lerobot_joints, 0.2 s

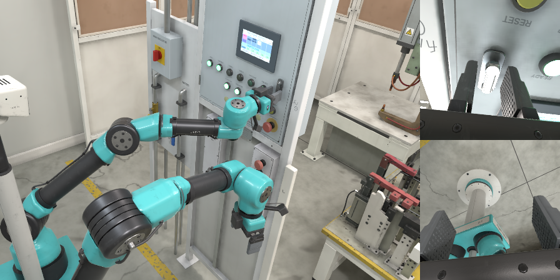R joints -2 5 102 -21 74 25, 480 -400 1190, 0 0 -100, -29 -96 0, 94. L joints -33 54 48 -117 37 99, 850 -119 1431, 100 3 9, -3 100 0, 31. Camera -116 -870 2022, 56 62 -56, 77 -63 7
{"right_j1.pos": -1.7, "right_j2.pos": 5.5, "right_j3.pos": 102.2, "right_j4.pos": -20.8, "right_j5.pos": 74.0, "right_j6.pos": 24.7, "right_grip.pos": 100, "left_j1.pos": -32.8, "left_j2.pos": 53.9, "left_j3.pos": 48.3, "left_j4.pos": -116.9, "left_j5.pos": 36.8, "left_j6.pos": 98.6, "left_grip.pos": 33}

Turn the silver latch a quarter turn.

{"right_j1.pos": -1.6, "right_j2.pos": 5.5, "right_j3.pos": 102.2, "right_j4.pos": -20.8, "right_j5.pos": 74.0, "right_j6.pos": 24.7, "right_grip.pos": 100, "left_j1.pos": -32.7, "left_j2.pos": 54.7, "left_j3.pos": 47.0, "left_j4.pos": -115.5, "left_j5.pos": 36.4, "left_j6.pos": 97.2, "left_grip.pos": 33}
